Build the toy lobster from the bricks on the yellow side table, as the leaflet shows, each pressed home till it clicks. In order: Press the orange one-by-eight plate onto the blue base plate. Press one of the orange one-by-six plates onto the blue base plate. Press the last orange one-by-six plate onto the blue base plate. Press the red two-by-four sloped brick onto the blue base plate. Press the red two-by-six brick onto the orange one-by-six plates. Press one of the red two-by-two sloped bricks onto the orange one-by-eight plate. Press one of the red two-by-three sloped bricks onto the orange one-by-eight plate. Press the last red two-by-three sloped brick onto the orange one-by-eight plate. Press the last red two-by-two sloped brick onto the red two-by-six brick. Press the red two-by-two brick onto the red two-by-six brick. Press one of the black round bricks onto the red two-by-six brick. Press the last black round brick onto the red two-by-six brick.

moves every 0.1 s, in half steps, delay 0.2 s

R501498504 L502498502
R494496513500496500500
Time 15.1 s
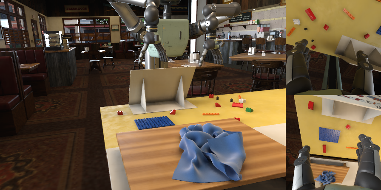C515 R514530540500600500589500545126t500425645i523574647m500574647r477574647e459436588 L604542581500600500411500454126t500576645i523426647m500426647r477426647e654460633

R483494525500490500500
R470492541500486500500
R459492555500480500500
R452492560500476500500
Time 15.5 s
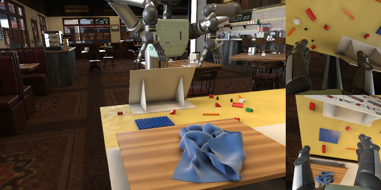C515 R510530545500600500586500551126t500425645i523574647m500574647r477574647e454437592 L604542581500600501411500454126t500576645i523426647m500426647r477426647e654460633

R452492562500476500500e452502550
R454492563500476502500e459494557
R456490561500476502500e468488561 L501500504
R456490559500476500500e468494563
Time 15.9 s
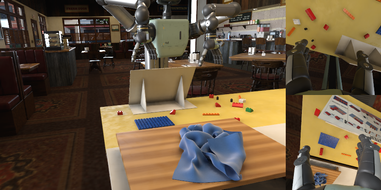C515 R500528558500600499575500566126t500425645i523574647m500574647r477574647e441438603 L604542581500600501411500454126t500576645i523426647m500426647r477426647e654460633

R454492561502476500500e466500565
R457494557502478502500e477492567
R460492552500480502500
R470494543500484500500e483500550
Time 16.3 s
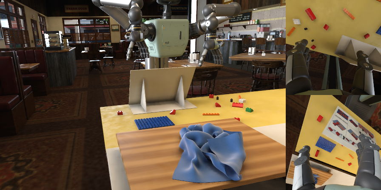C515 R490527570500600499562500578126t500425645i523574647m500574647r477574647e434438619 L604542581500600501411500454126t500576645i523426647m500426647r477426647e654460633

R478496532502488500500
R488496518
R497498507
hold
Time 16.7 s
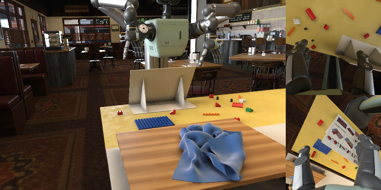C515 R485526577500600500555500584126t500425645i523574647m500574647r477574647e431438628 L604542581500600501411500454126t500576645i523426647m500426647r477426647e654460633

hold
hold
hold
hold
